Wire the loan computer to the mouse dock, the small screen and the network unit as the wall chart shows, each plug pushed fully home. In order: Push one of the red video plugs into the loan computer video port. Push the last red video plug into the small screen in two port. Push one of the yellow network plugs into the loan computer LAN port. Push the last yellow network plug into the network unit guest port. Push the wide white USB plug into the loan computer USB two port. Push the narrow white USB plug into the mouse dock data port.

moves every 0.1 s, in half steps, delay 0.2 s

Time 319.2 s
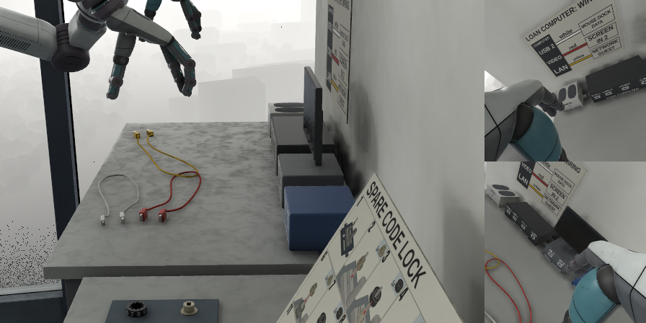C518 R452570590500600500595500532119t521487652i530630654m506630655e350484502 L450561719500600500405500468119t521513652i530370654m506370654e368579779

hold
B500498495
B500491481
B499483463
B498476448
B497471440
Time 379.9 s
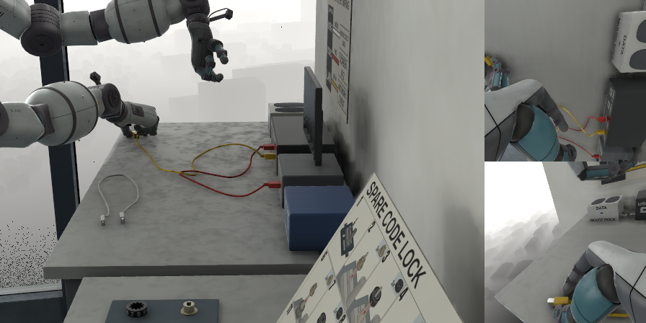C518 R422633737479570568595500530010t523537653i523581655m508554593e364587586 L483584722543518411531405496013t521465653i523419655m508445593e356562754

Rt498505500i501495500
Rt498505500i501495500
Rt498506500i501495500
Rt498507499i501495500
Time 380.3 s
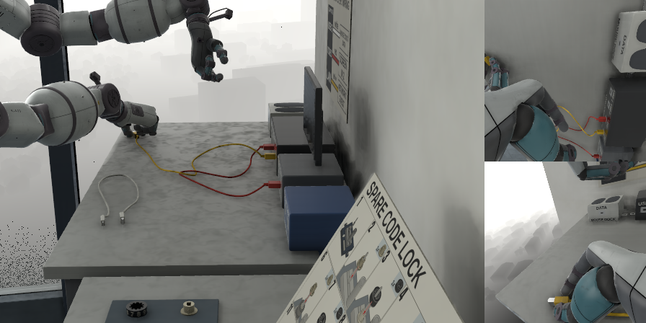C518 R422633737479570568595500530005t524539654i524575655m508554593e364587586 L483584722543518411531405496013t521465653i523419655m508445593e356562754

Rt498505498i500496499
R502502500t498512496i501490496m500500497
R502476500t499518494i502484494m500499496
R504444494t499519493i503483493
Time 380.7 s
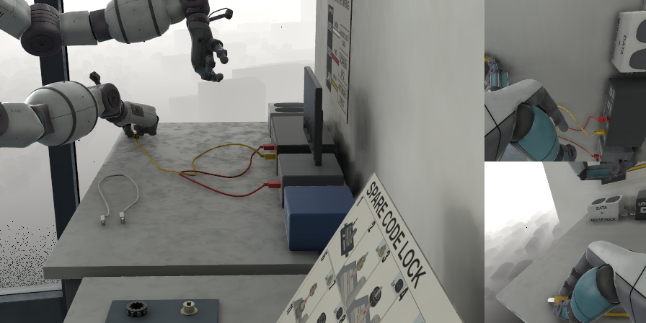C518 R422633737479570568595500530001t524542654i524572656m508554593e364587586 L483584722543518411531405496013t521465653i523419655m508445593e356562754

R512422473498504502500t501516495i502485495m500500496
R518422447496508506500t501514495i502487495m500500496e522482450
R525434426497514510500t502515495i503485494m500500496e520484440
R530446416495518514500t502517494i503483493m500500496
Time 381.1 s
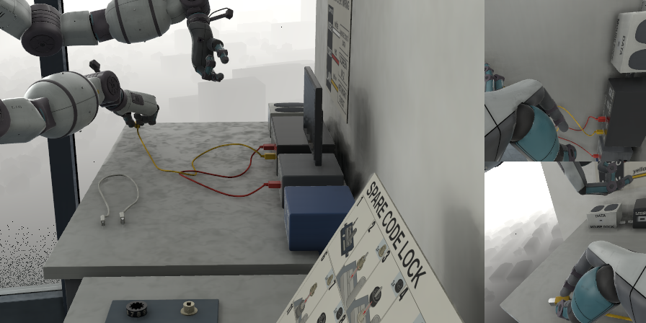C518 R423623735479570568596501528000t522543653i524571655m508553589e365586583 L484584722543518411531405496013t521465653i523419655m508445593e356562754

R530460412493522519500i503483494m500500496
R528466414493526521500m500500496
R524474414494528523500i503484494m500500496e495498456
R524478414494530525500e497496458
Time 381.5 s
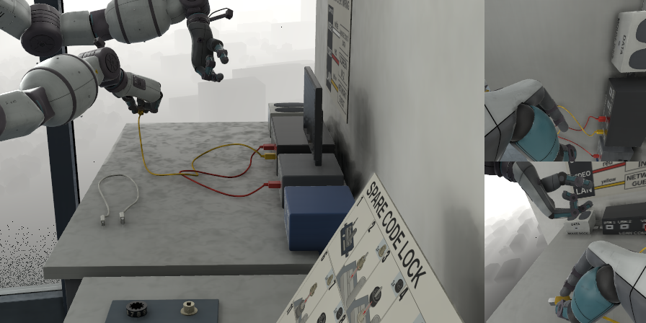C518 R429611717482571568598511515000t522543653i524571654m508554583e367584570 L484584722543518411531405496013t521465653i523419655m508445593e356562754

R526484412496530524500m500501498e495496458
R527492410498528522500e493498456
R529492410498528522500t502517495m500502499e493496458
R530492414500528524500e493496462
